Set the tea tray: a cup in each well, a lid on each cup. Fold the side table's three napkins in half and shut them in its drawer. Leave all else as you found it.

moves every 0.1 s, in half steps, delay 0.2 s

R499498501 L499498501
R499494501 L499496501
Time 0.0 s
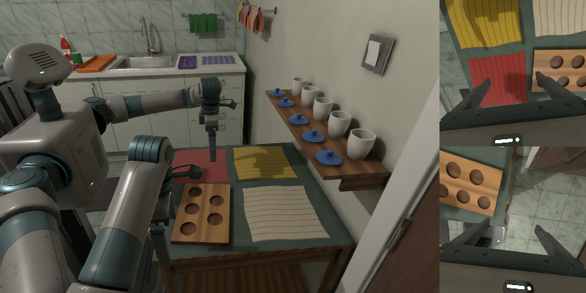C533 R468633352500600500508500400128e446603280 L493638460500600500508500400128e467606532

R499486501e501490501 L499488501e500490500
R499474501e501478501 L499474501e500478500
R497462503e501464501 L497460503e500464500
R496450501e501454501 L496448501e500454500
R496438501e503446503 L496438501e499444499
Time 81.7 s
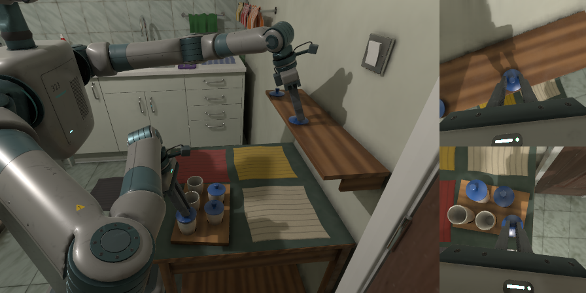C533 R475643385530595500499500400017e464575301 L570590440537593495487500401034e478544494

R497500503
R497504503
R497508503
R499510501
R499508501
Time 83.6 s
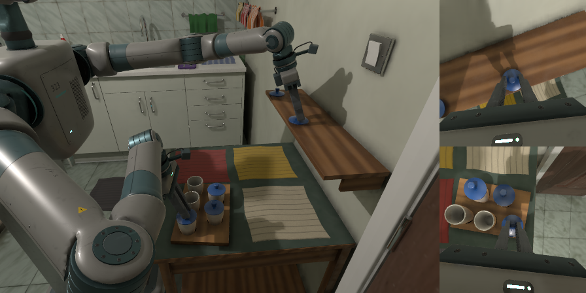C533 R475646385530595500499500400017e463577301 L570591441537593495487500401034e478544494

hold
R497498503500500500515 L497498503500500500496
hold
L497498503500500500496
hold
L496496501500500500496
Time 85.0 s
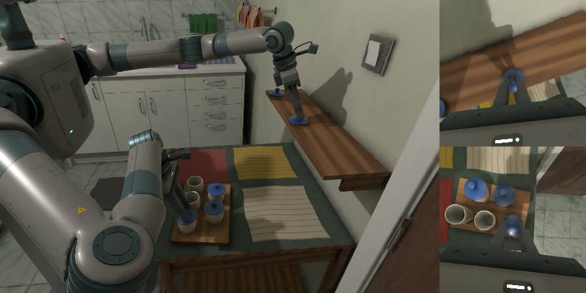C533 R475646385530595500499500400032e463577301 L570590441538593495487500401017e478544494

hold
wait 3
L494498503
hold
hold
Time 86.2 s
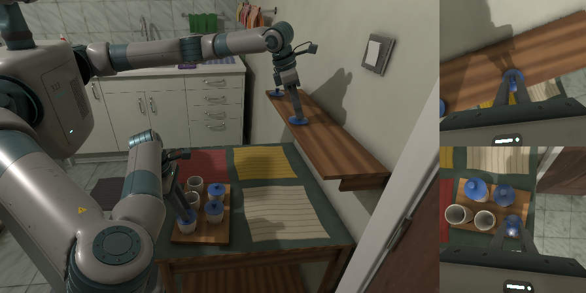C533 R475646385530595500499500400032e463577301 L570590441537593496487500401017e478544494

R496478501500500503500 L465448501500502500500
R496472501500498506500 L433460503500506500500
R497468503500498506500 L404480503500508500500
R499466496498498507500 L384500503499510501500e485514589
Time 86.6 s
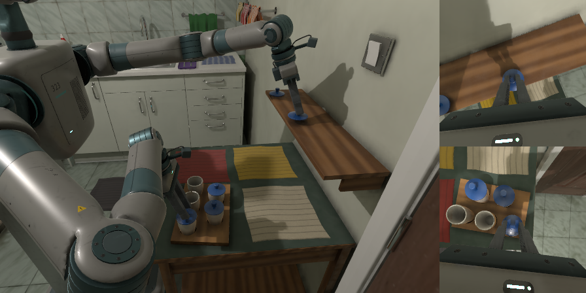C533 R475644385529596500499500400032e464575301 L567584440538593495487501401017e477541498

R502466490498498507500 L377512496499510501500
R503470475498496507500 L377526484500510503500
R508480462500494506500 L380538470500508503500
R511486451500492506500 L388550461500508503500
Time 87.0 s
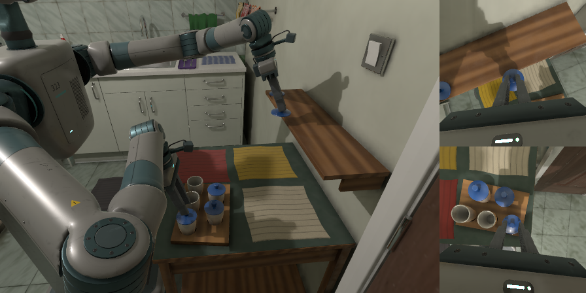C533 R475638384526597500500500400032e463570299 L549583440538592493481500402017e474544513

R512492449500490506500 L392556454500508503500
R511494448498490504500 L396562452500508503500e501538499
R511494448500490503500 L399562452500508503500e502534496
R513494447500490503500 L401564451500508503500
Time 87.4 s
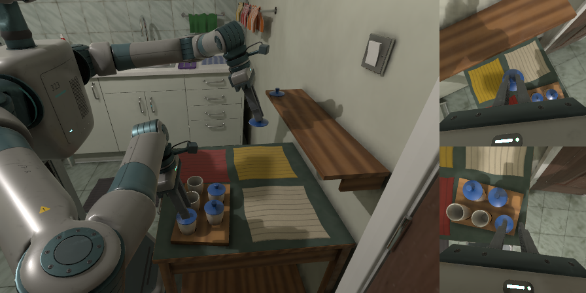C533 R477636376522598501505500400032e456566290 L531592434538592492477501403017e474550516

R514494445500490503500 L401562451
R514494445498490504500 L399564450500506503500
R513494447498492504500 L399562450499508501500
R514494448498492504500 L398560451499508501500
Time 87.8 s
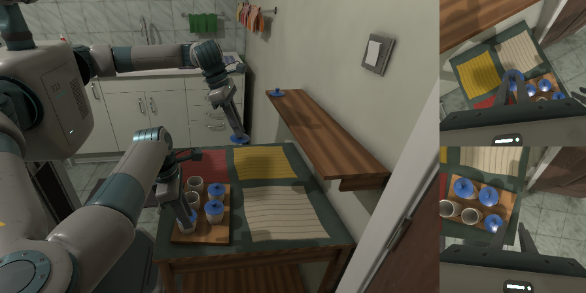C533 R479636367520598502511500401032e447564282 L515602425537593490473501404017e474556513

R512494449498492504500 L398560454499508501500
R512494449500490503500 L399560452500508500500
R512494449500490503500 L402562452500508500500
R512494452499490501500e464484474 L405566455
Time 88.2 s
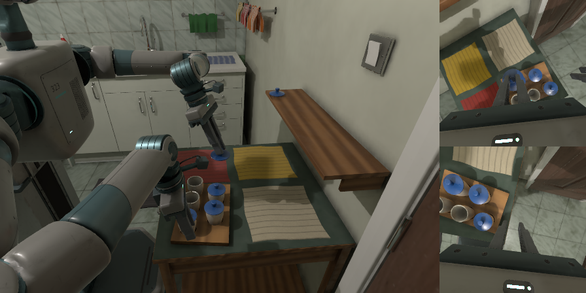C533 R482635358517598503516500401032e440562276 L498613417536593488469500405017e475564508

R511494456499492501500 L413568461500506503500e500548453
R509494463499492501500 L430572470e495552460
R508494465500494503500 L448574478e494550473
R506494472500496503500 L462578486500502500500
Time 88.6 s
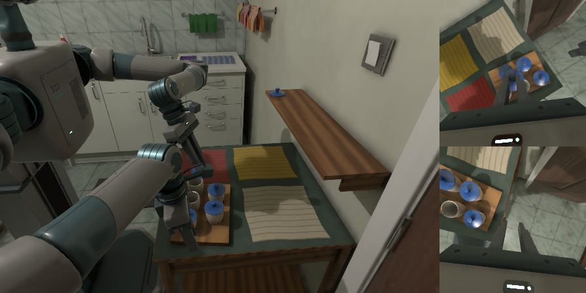C533 R484634350516599504521500402032e434559272 L483624409535593487466500406017e476572500

R505494476499496501500 L473574492
R505496482 L482562495
R502496487499498501500 L486546497
L492526500
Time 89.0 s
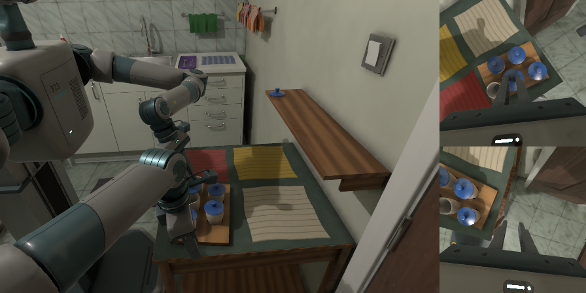C533 R485634344514599504524500403032e431558270 L477637407535593487465501406017e474581497

R500496497
hold
L499498501
hold
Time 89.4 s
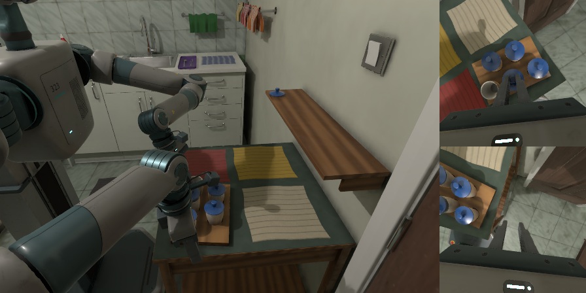C533 R486634343514599504525500403032e430558270 L476642406535593487464500407017e473584497

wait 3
L499496501
hold
hold
L499500499
L500504497
hold
hold
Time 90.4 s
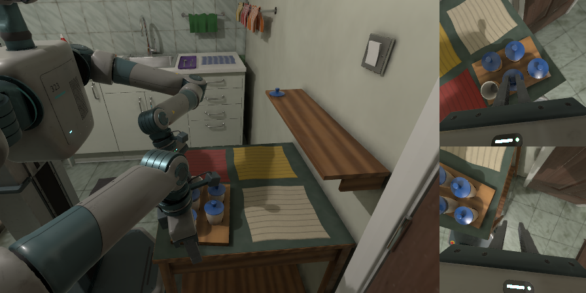C533 R486634343514599503525500403032e430558270 L476642406535593487464500407017e473584497

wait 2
L497500503
L497504503
L497506503
L499508501
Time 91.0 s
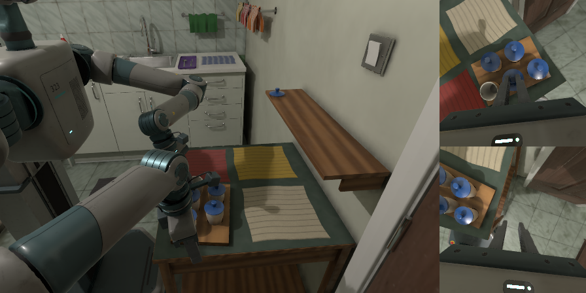C533 R486634343514599503525500403032e430558270 L476643406535593487465500407017e473584497

L499508501
L499504501
L499502501
hold
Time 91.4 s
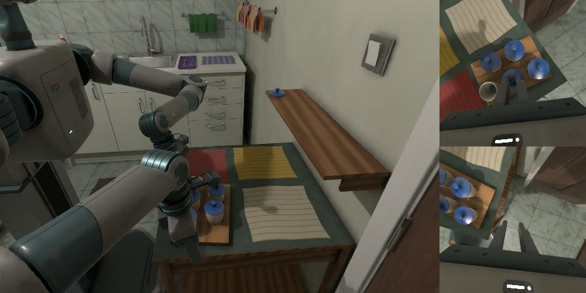C533 R486634343514599503525500403032e430558270 L476645406535593487465500407017e473585497

L499502501
L499502501
L499504501
L497502503
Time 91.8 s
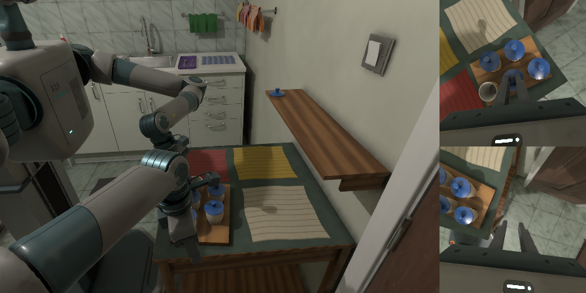C533 R486634343514599503525500403032e430558270 L477645406535593487464500407017e473586497

L497502503
L497502503
L499504501
hold
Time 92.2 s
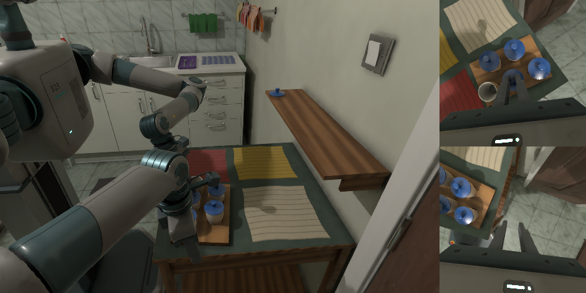C533 R486634343514599503525500403032e430558270 L476646406535593487464500407017e472586497

L499498501
hold
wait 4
L499498501500500500515
hold
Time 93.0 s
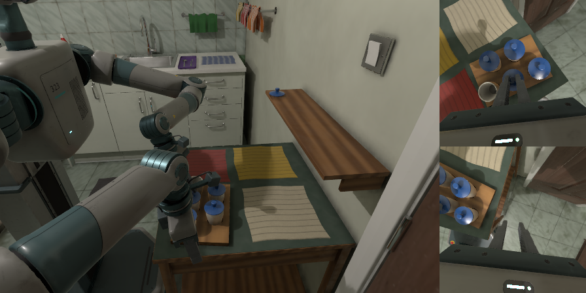C533 R486634343514599503525500403032e430558270 L476646406535593487464500407017e472586497

hold
hold
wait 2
L497484503
L497468503
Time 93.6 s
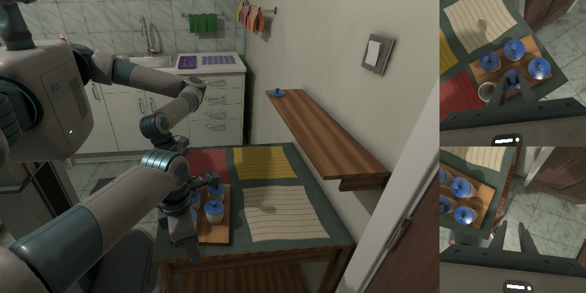C533 R486634343514599503525500403032e430558270 L477646406535593487464500407032e472586497

L503444509
L509430519500496500505
L527422543500492500500
L542426567499488501500
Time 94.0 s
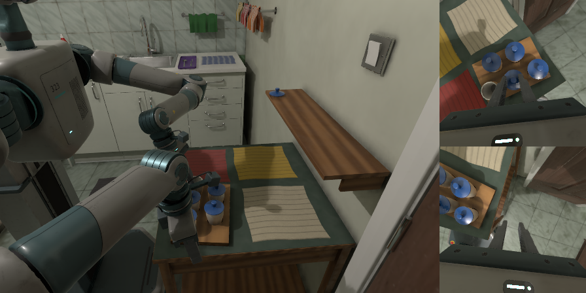C533 R486634343514599503525500403032e430558270 L477638407535593487465500406037e474582497

L555430586500486503500
L559432593500486503500e491448586
L560432595500486503500e488442586
L560434595500486503500
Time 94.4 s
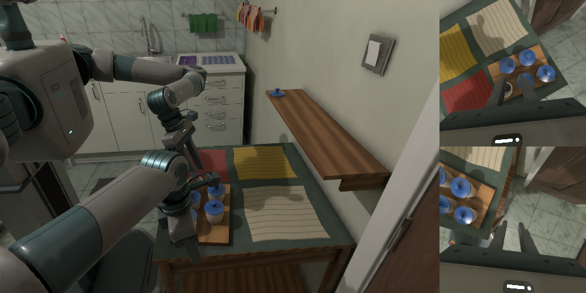C533 R486634343514599504525500403032e430558270 L485627419535593490472500404037e473574509

L561434596501484501500
L563434598501484501505
L563436598501484501500
L563436598500484503500
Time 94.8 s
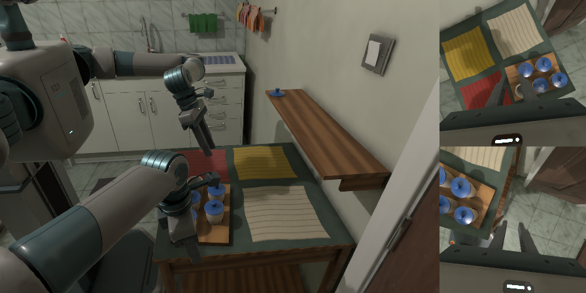C533 R486634343514599504525500403032e430558270 L496616434534594493480500402042e470565523

L561436599500484503500
L560436600501484501500
L560434600501484501500
L560436598501484501500
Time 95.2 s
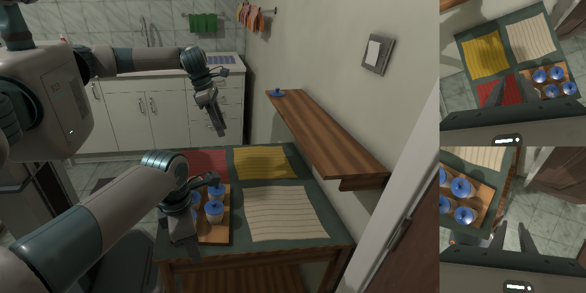C533 R486634343514599503525500403032e430558270 L507605451533594496489499401042e466558535

L560434598500486500500
Re504500502 L559438596500486500505e476462539
L564438596500486500500
L569442595500486503497
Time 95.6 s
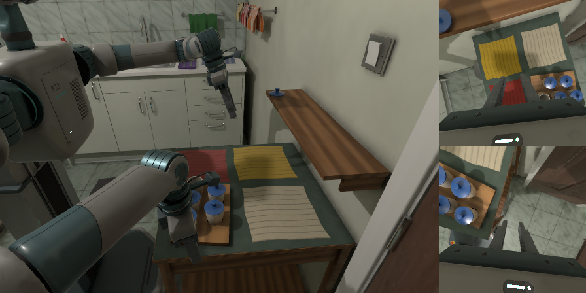C533 R486634343514599503525500403032e430558270 L517595467532595499497499400047e461552543

L576446594501488501500
L580454590501490501500
L587462588501492499500
L593470586501494499500
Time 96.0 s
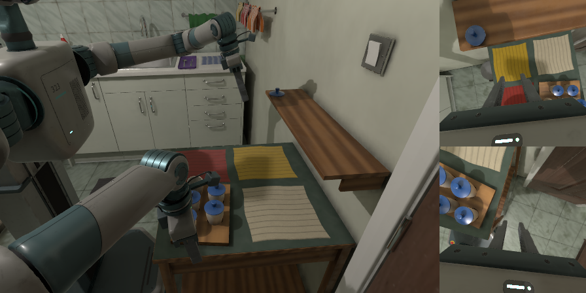C533 R486634343514599503525500403032e430558270 L530586482531595501505499400044e459547546

L600480582
L603486573500498497504e521486467
L600492565500498497500e528482457
L591494557
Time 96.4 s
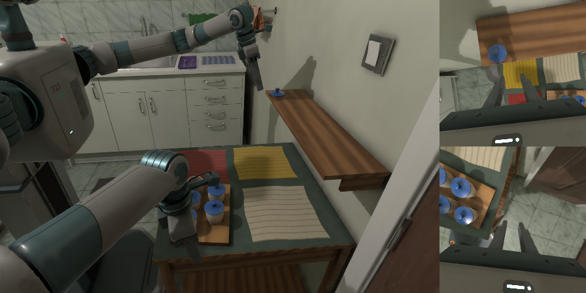C533 R486634343514599503525500403032e430558270 L546582496530595501507499400047e461544543

L571496545501500499497
L549498534
L528498520
hold
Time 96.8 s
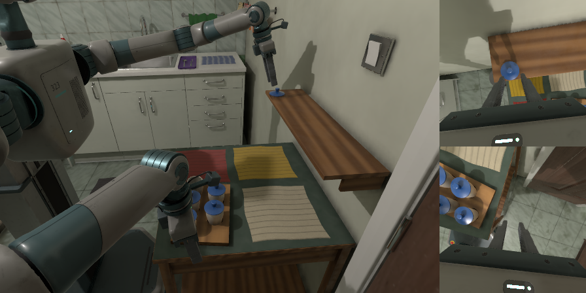C533 R486634343514599503525500403032e430557270 L560582504530596501507499400045e465542536

hold
hold
hold
L501508501500498497497
